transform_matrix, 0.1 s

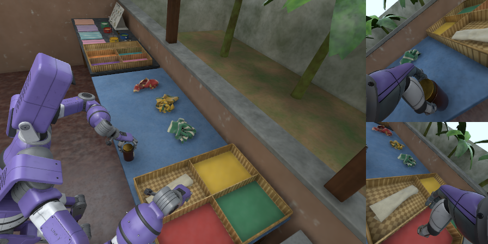R 538 -382 213, 0 0 -100, 88 47 0, 56, tips 15 11 124, 21 82 125, 4 82 126, -13 83 122. L 455 85 85, 0 0 -100, -100 1 0, 57, tips 15 -12 124, 24 -84 125, 6 -84 125, -10 -43 56. Base. Camera 293 -716 1025, 41 63 -66, 88 -46 11
right matrix: -0.469 0.883 0.002 0.538 0.883 0.469 0.002 -0.382 0.001 0.003 -1.000 0.213; gripper: 0.056; thumb: 0.015 0.011 0.124; index: 0.021 0.082 0.125; middle: 0.004 0.082 0.126; ring: -0.013 0.083 0.122
left matrix: -0.006 -1.000 0.000 0.455 -1.000 0.006 -0.001 0.085 0.001 0.000 -1.000 0.085; gripper: 0.057; thumb: 0.015 -0.012 0.124; index: 0.024 -0.084 0.125; middle: 0.006 -0.084 0.125; ring: -0.010 -0.043 0.056
base: 0.000 0.000 0.000

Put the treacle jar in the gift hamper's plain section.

left matrix: -0.006 -1.000 0.002 0.460 -1.000 0.006 -0.002 0.085 0.002 -0.002 -1.000 0.093; gripper: 0.042; thumb: 0.016 -0.030 0.122; index: 0.023 -0.075 0.124; middle: 0.006 -0.075 0.123
